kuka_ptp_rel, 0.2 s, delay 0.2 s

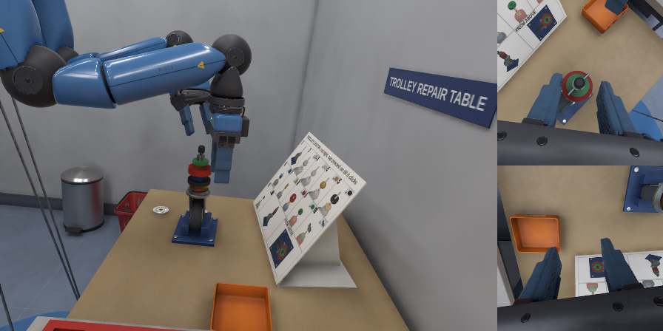R joints -2 17 92 0 -108 2, 532 -198 255, 0 -1 -100, 0 100 -1, 50. L joints -17 7 105 25 -87 135, 505 -16 295, 25 -52 -82, -91 -40 -2, 44. Torso joints 845. Base. Camera 421 -837 499, 24 91 -33, 97 -22 12

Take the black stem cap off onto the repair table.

R: PTP_REL {A1 0.03, A2 -0.07, A3 0.13, A4 0.01, A5 -0.04, A6 -0.02}
L: PTP_REL {A1 -0.06, A2 -0.12, A3 0.15, A4 -0.04, A5 0.01, A6 0.05}
